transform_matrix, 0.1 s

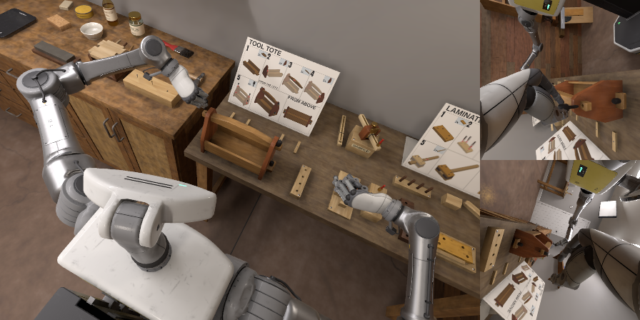R 534 -342 1095, 76 59 -27, -59 80 9, 18, tips 15 27 134, 16 74 135, 7 47 80, -11 43 71. L 593 201 1099, 53 -43 -73, 64 77 0, 5, tips 16 -35 135, 17 -64 135, 7 -48 72, -11 -45 64. Base. Camera -14 -158 1815, 52 16 -84, 43 -90 10
right matrix: -0.274 -0.591 0.759 0.534 -0.091 0.801 0.591 -0.342 -0.957 0.093 -0.273 1.095; gripper: 0.018; thumb: 0.015 0.027 0.134; index: 0.016 0.074 0.135; middle: 0.007 0.047 0.080; ring: -0.011 0.043 0.071
left matrix: -0.562 0.639 0.525 0.593 0.468 0.770 -0.434 0.201 -0.682 0.002 -0.732 1.099; gripper: 0.005; thumb: 0.016 -0.035 0.135; index: 0.017 -0.064 0.135; middle: 0.007 -0.048 0.072; ring: -0.011 -0.045 0.064
base: 0.000 0.000 0.000

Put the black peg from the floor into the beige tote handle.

right matrix: -0.274 -0.591 0.759 0.534 -0.090 0.801 0.591 -0.342 -0.957 0.094 -0.273 1.095; thumb: 0.015 0.026 0.134
left matrix: -0.563 0.638 0.525 0.593 0.468 0.770 -0.434 0.201 -0.681 0.002 -0.732 1.090; gripper: 0.000; thumb: 0.016 -0.041 0.133; index: 0.018 -0.059 0.134; middle: 0.007 -0.048 0.071; ring: -0.011 -0.045 0.063
